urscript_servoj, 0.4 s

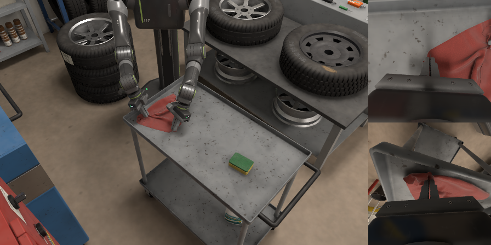R joints 58 -4 50 19 -94 127, 686 -20 802, 10 30 -95, -95 30 -1, 3. L joints 66 8 29 28 -75 -45, 771 133 801, 27 -31 -91, -76 -65 -1, 2. Torso joints 618. Camera 1772 280 2001, -65 -6 -76, -6 100 -3
servoj([1.0151, -0.0743, 0.8658, 0.3338, -1.6354, 2.2161]) # right
rq_move(248) # right
servoj([1.1446, 0.1400, 0.5084, 0.4933, -1.3112, -0.7862]) # left
rq_move(250) # left
set_torso([0.618])

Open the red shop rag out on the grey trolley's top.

servoj([1.0144, -0.0686, 0.9085, 0.3453, -1.6727, 2.1445]) # right
servoj([1.0824, 0.1539, 0.6707, 0.5007, -1.4005, -0.7329]) # left
rq_move(246) # left
